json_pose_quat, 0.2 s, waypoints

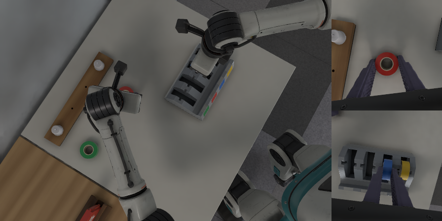R 508 51 91, 9 3 -100, 38 -92 0, 18. L 583 267 18, 20 -23 -95, -74 -67 0, 49. Base. Camera 335 297 971, 14 -10 -98, -60 -80 -1
{"right": {"position": [0.508, 0.051, 0.091], "rotation": [0.008, -0.980, -0.194, -0.047], "gripper": 0.018}, "left": {"position": [0.583, 0.267, 0.018], "rotation": [0.064, 0.902, -0.403, 0.141], "gripper": 0.049}, "base": [0.000, 0.000, 0.000]}

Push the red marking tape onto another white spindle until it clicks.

{"right": {"position": [0.508, 0.051, 0.083], "gripper": 0.000}, "left": {"position": [0.586, 0.267, 0.028], "rotation": [0.064, 0.903, -0.401, 0.141], "gripper": 0.039}}
